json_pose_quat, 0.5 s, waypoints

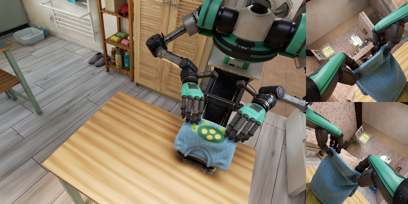R 593 -63 239, 57 29 -77, 68 34 64, 3, tips 16 39 124, 20 57 126, 3 56 125, -13 50 122, -28 52 110. L 592 60 238, 60 -21 -77, -72 26 -64, 3, tips 16 -39 123, 21 -58 126, 4 -56 125, -13 -51 122, -28 -52 109. Base. Camera 1062 -23 745, -65 -29 -70, -46 88 6
{"right": {"position": [0.593, -0.063, 0.239], "rotation": [0.179, 0.494, 0.799, 0.292], "gripper": 0.003, "thumb": [0.016, 0.039, 0.124], "index": [0.020, 0.057, 0.126], "middle": [0.003, 0.056, 0.125], "ring": [-0.013, 0.050, 0.122], "little": [-0.028, 0.052, 0.110]}, "left": {"position": [0.592, 0.060, 0.238], "rotation": [0.197, -0.542, 0.768, -0.279], "gripper": 0.003, "thumb": [0.016, -0.039, 0.123], "index": [0.021, -0.058, 0.126], "middle": [0.004, -0.056, 0.125], "ring": [-0.013, -0.051, 0.122], "little": [-0.028, -0.052, 0.109]}, "base": [0.000, 0.000, 0.000]}

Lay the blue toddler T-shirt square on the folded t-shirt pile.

{"right": {"position": [0.502, -0.063, 0.142], "rotation": [0.178, 0.494, 0.799, 0.292], "gripper": 0.000, "thumb": [0.018, 0.062, 0.113], "index": [0.020, 0.041, 0.120], "middle": [0.004, 0.048, 0.122], "ring": [-0.013, 0.049, 0.122], "little": [-0.027, 0.052, 0.110]}, "left": {"position": [0.502, 0.062, 0.140], "gripper": 0.000, "thumb": [0.018, -0.062, 0.113], "index": [0.020, -0.042, 0.119], "middle": [0.005, -0.049, 0.122], "ring": [-0.013, -0.050, 0.121]}}
